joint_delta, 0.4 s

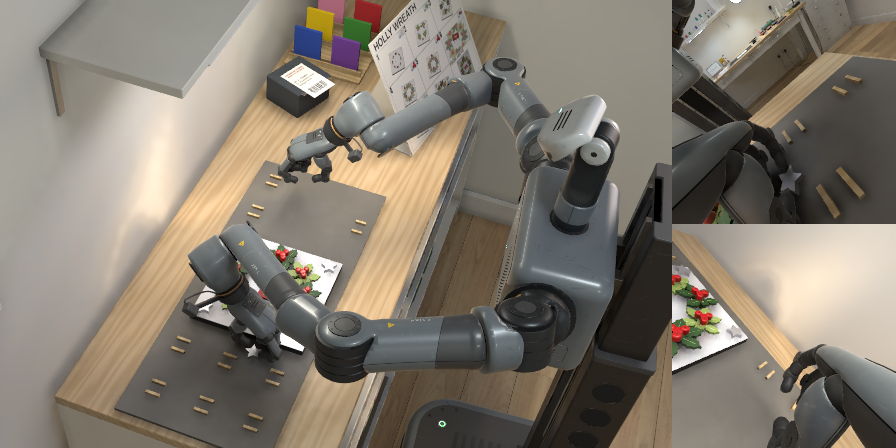R joints 43 77 -45 125 55 -64 50, 574 -213 99, 0 0 -100, 98 20 0, 16, tips 17 24 108, 26 68 109, 6 44 74, -13 40 66. L joints 81 43 -84 74 116 -107 -142, 550 181 11, 0 0 -100, 99 -15 0, 16, tips 17 -24 107, 26 -69 109, 6 -44 75, -13 -40 66. Torso joints 552. Base. Camera 241 1154 1486, 12 -67 -73, -96 -26 7

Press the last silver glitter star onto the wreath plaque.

R500500500500500500500501t500500500i500500500m500500500r500500500 L500500500500500500500493t500495500i500505500m500500499r500500500 B500500500
